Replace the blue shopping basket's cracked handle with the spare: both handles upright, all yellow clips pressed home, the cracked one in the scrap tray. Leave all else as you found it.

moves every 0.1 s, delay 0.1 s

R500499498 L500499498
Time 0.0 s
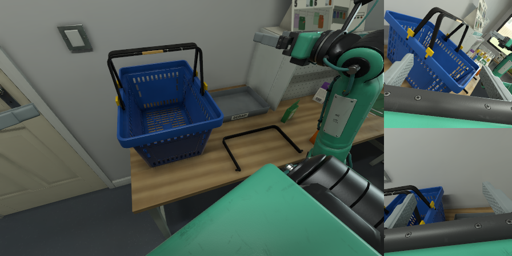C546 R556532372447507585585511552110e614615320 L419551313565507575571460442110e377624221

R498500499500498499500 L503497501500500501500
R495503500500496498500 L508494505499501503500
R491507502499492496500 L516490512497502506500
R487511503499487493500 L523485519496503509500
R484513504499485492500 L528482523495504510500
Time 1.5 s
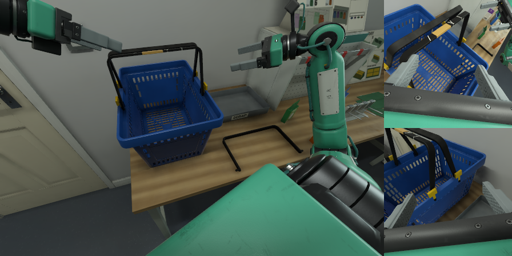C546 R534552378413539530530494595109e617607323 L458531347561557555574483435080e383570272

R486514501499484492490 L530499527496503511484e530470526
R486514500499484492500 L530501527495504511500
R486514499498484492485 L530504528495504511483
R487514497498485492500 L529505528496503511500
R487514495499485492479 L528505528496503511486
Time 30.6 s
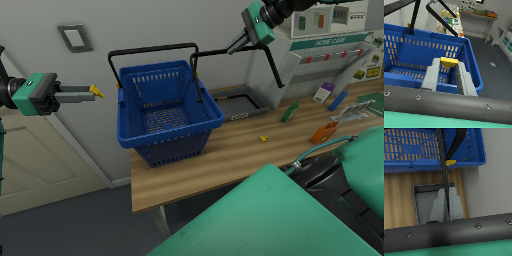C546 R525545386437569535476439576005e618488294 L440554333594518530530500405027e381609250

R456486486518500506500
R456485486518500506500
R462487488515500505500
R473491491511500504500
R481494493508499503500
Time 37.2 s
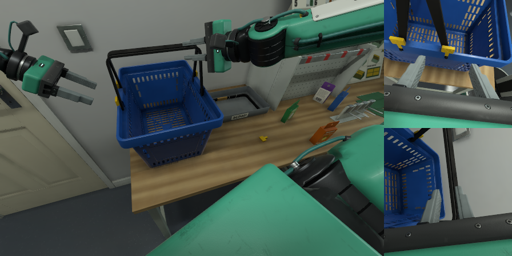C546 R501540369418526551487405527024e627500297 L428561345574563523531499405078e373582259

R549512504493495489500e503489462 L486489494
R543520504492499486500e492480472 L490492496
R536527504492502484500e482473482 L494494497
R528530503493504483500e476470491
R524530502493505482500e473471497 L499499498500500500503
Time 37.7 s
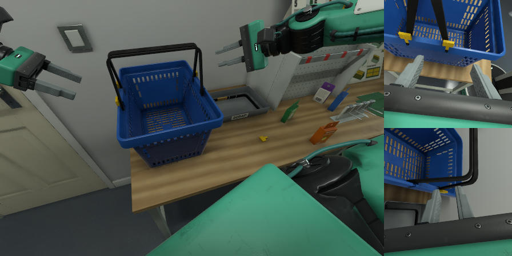C546 R523550372424550543465414538024e624490282 L422557343574563523530499405078e372580258

R523529501493505482500e471472501
R523529500493505483500e470474504
R522529500494505483500e469476508
R522528500494505483500e471480512
R522527500493505483500e478486516
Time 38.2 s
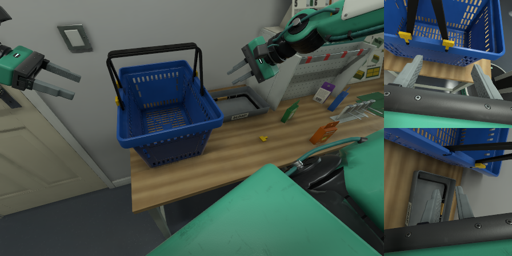C546 R535567373448575541445434551024e609478284 L423557343574563523530499405081e372580258

R523527500493505483500e483492519
R523528499494505483500e484494521
R523528499495506483500e483495523
R522528498495506483500e482496524
R522528497495506484503e481497526
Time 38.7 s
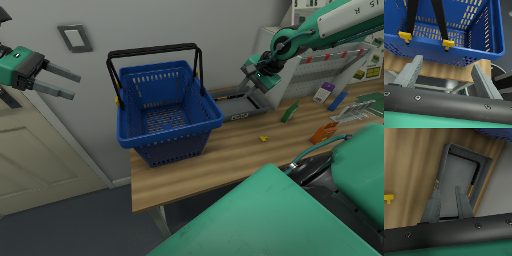C546 R548583373478591534434460564024e601475294 L423557343574564523530499405081e372580258

R522528495496507484500e480498528
R523528494497508483500e479499530
R522528493498509483500e478502532
R521528491499509484506e479505534
R520528489501509485500e484511535
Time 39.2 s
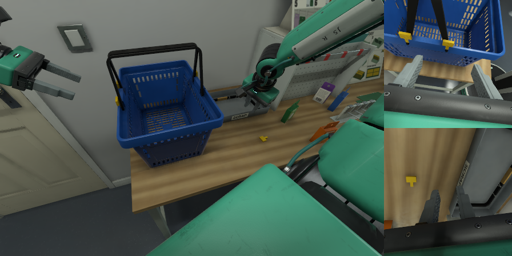C546 R560599371512595529436485575033e591476309 L423557343574563523530499405081e372580258

R519528488502510485505e492518537
R519528487503511485500e500526540
R518527487504511486504e506533541
R516526486505511487500e511539540
R515524486505510488503e512543537
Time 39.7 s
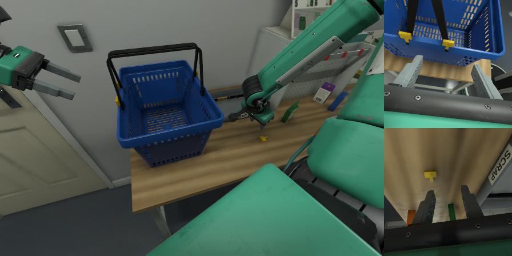C546 R570615365542587527449498586042e592490329 L423557343574563523530499405081e372580258

R513520488504508490500e511540530
R510516490502506492500e509534523
R506510492502505494500e503523516
R504505495501503496500
hold
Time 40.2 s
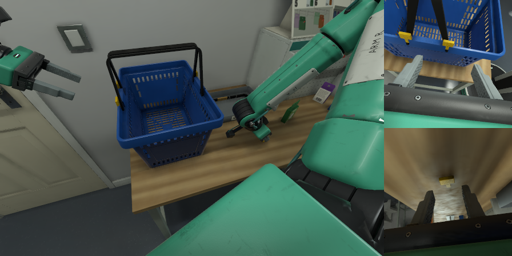C546 R576625360558577525461500592045e596505340 L423557342574564523530499405081e372580258

R500500498
hold
hold
R503504501500500500497
R506509503500500500493
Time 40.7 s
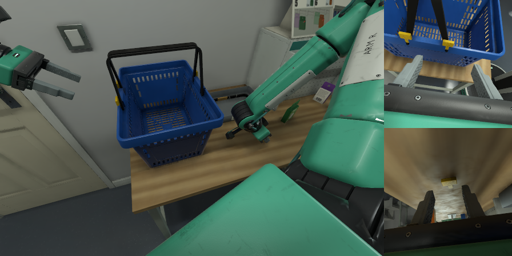C546 R576625360559577525461500592045e596506340 L423557343574563523530499405081e372580258

R508511504
R508510503501499501500
R506507502
R503504501
hold
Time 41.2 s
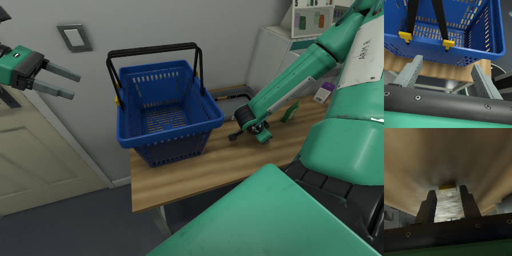C546 R580631362558577525461500592038e598510342 L423557343574563523530499405081e372580258

hold
hold
R500499499500500500461
hold
hold
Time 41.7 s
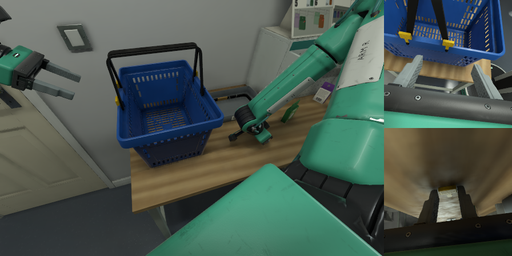C546 R580631362559577525461500592027e598510342 L423557343574563523530499405081e372580258

hold
R500497499
R500490499
R499482500499500501500
R494473504497501507500
R490468509496501512500
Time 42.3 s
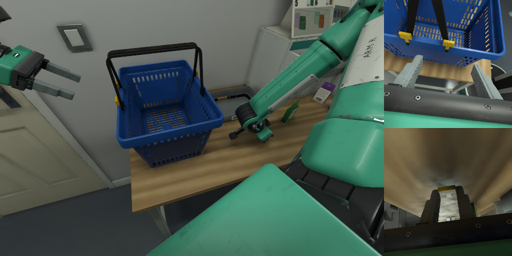C546 R579626363557579524460500592027e600503335 L423557342574563523530499405081e372580258

R488468512495501515500
R486470513494501517500
R485471514493501517500
R485471514493501517500
R485471514494501517500
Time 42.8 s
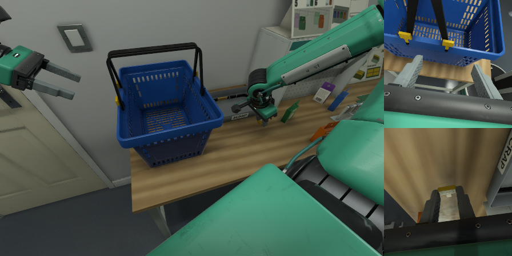C546 R572609370531594514462499593027e613497318 L423557343574563523530499405081e372580258

R486471513494501517500
R485470513494501516500
R484470513494501516500
R483471512494501517500
R483471511494501517500
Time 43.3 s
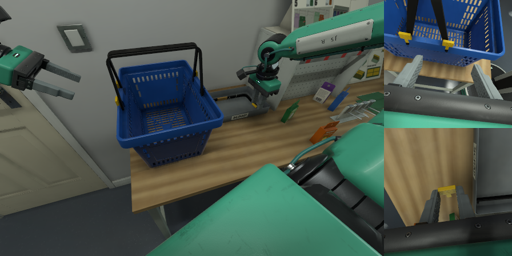C546 R564593378500600502464498593027e624505312 L423557343574563523530499405081e372580258

R481472509494501517500
R479473507494501517500
R477475505494501517500e506519510
R476477503494501517500
R473479500494501517500
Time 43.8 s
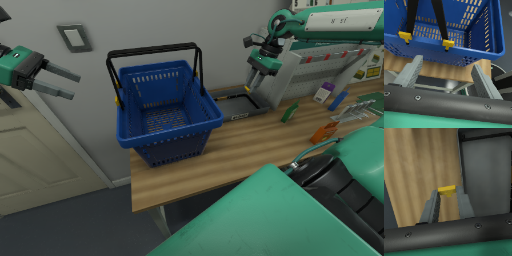C546 R553579383469594491467498594027e628516315 L422557343574563523530499405081e372580258

R470480497494501517500
R468482493494501517500
R465485489494501517500
R463486487494500517500e502523511
R463487487494500517500e500523512
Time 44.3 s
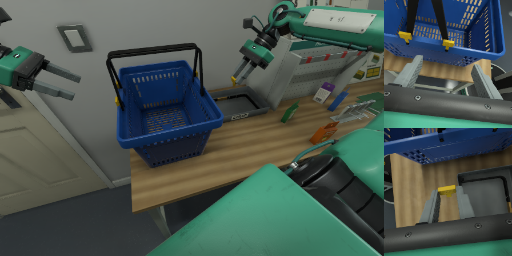C546 R535570380441578481469499595027e630528321 L422557343574563523530499405081e372580257

R465489487495501514500e499520511
R467493487497501510500e496512511
R473496490498500506500e493500510
R481499492e493493507
R488500494
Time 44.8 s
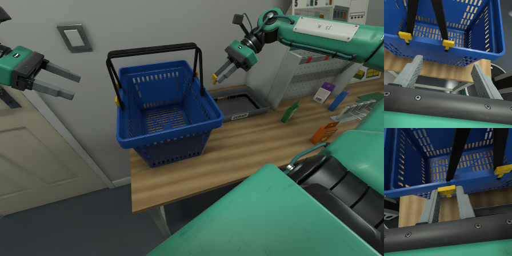C546 R519566375427564476469500595027e628532325 L422557342574563523530499405081e372580258

R493500496
R497500497
hold
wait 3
R501498498
hold
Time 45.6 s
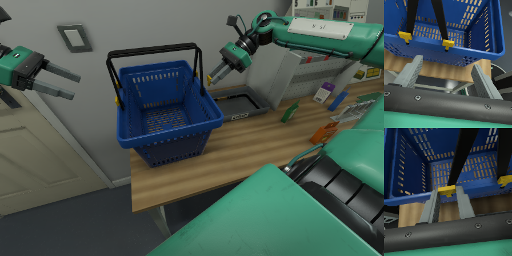C546 R516567374427564476469500595027e627531326 L423557342574563523530499405081e372580258

hold
hold
R497500497501501501500
R494501496
R493502495
R493502496
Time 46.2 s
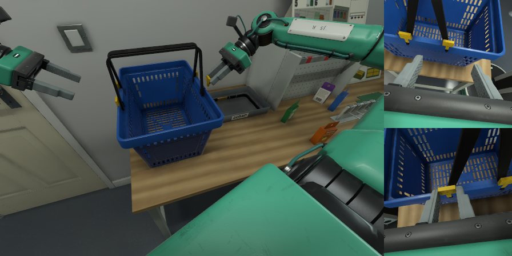C546 R515567373426564477470499595027e627531326 L423557342574563523530499405081e372580258

R496504497
R499506497501500501500
R500508498
R500510498
R500512498
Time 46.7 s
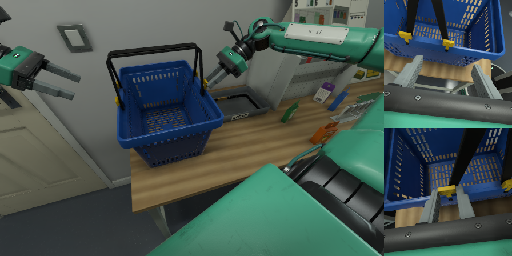C546 R513571373426563478470498595027e627533327 L423557343574563523530499405081e372580258

R500509498
R501506498
hold
hold
R500505498500500498500
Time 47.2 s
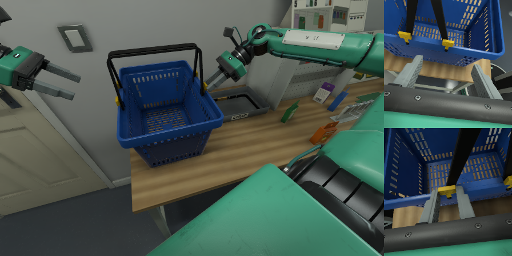C546 R513573373425562478470498595027e628534328 L422557343574563523530499405081e372580258

hold
hold
hold
R500502498
R500499498
hold
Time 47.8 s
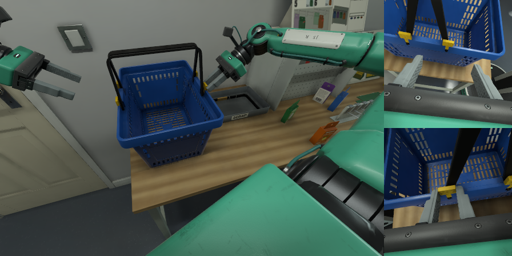C546 R513573373426563478470499595027e627533327 L423557343574563523530499405081e372580258

hold
hold
R501498498500500500515
hold
hold
R500499498
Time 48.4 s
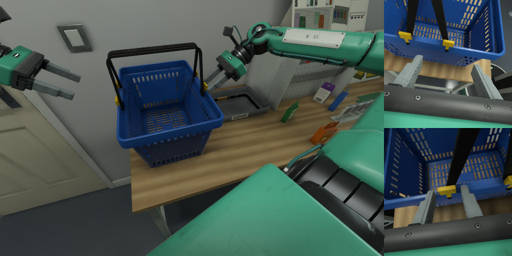C546 R513573373426563478470499595042e627533327 L423557342574563523530499405081e372580258

R504496499500500499508
R511489501
R521481504501500500515e507504492
R530474506
R533471507500500500511
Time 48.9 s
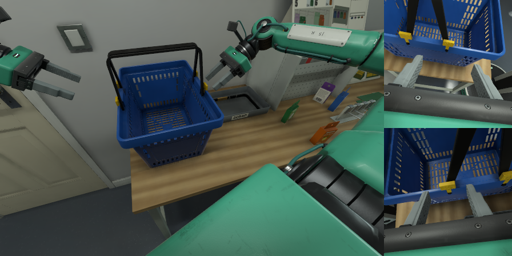C546 R520567375426564478470498595065e631535323 L423557342574563523530499405081e372580258

R530473507
R524479505500500500504
R516486502
R508492500
R503497499
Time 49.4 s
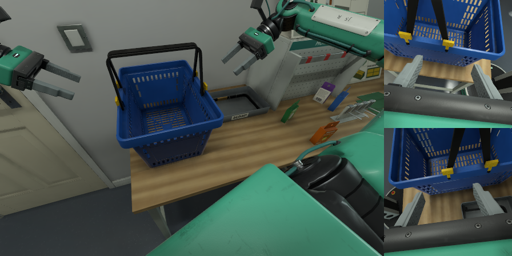C546 R532556379426563478470498595080e633534320 L422557343574563523530499405081e372580258

hold
hold
hold
hold
hold
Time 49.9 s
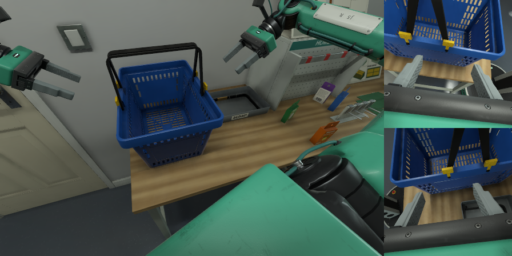C546 R532556379426563478470498595080e633534320 L422557343574563523530499405081e372580258

hold
hold
hold
hold
hold
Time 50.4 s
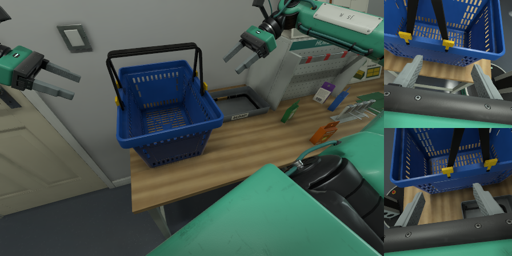C546 R532556379426563478470498595080e633534320 L422557343574563523530499405081e372580258

done
